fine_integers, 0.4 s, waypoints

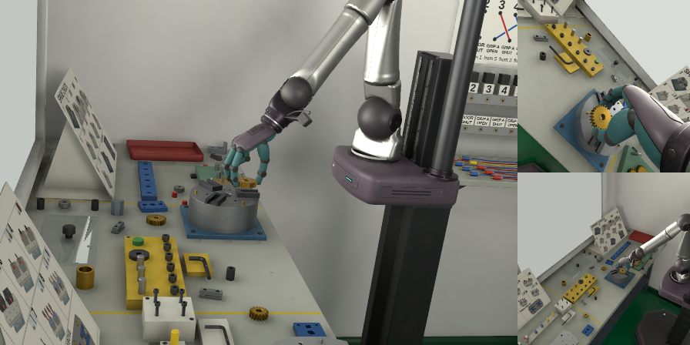R 441 145 132, -1 0 -100, 98 21 -1, 45, tips 16 17 124, 24 77 125, 6 78 125, -10 43 56, -22 42 51. Base. Camera 830 1627 631, -26 -92 -30, -97 23 11
44061,14511,13242,-19707,-24415,51,4533,1589,1726,12415,2380,7723,12509,614,7795,12509,-1028,4306,5603,-2184,4185,5070,0,0,0

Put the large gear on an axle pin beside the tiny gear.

43881,-1508,13275,-19444,-24661,-19,3056,1696,3386,12106,2252,6937,12411,579,6925,12310,-1042,4333,5596,-2110,4106,5135,0,1,0
